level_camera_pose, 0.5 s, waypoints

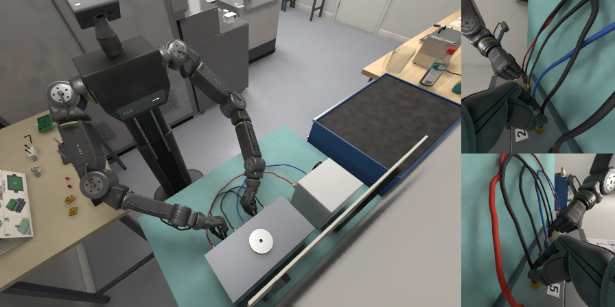R -80 857 256, 42 72 -56, 81 -1 59, 0, tips 13 30 105, 13 46 106, 6 38 55, -9 36 49, -18 34 44. L 44 859 348, 41 71 -57, 81 0 59, 0, tips 14 -32 105, 13 -49 105, 6 -38 54, -8 -35 49, -18 -34 44. Base. Camera 921, -5 79 61, 100 6 0
R480714314542572444581499559000t500500500i500500500m500500500r500500500l500500500 L511715337541571443581500559000t500500500i500500500m500500500r500500500l500500500 B500500500

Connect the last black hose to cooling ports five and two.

R481714312542571443580500560000t501516495i503484494m500500499r500500498l500501499 L512715335541571443581500559000t500487495i502512496r500498498 B500499500
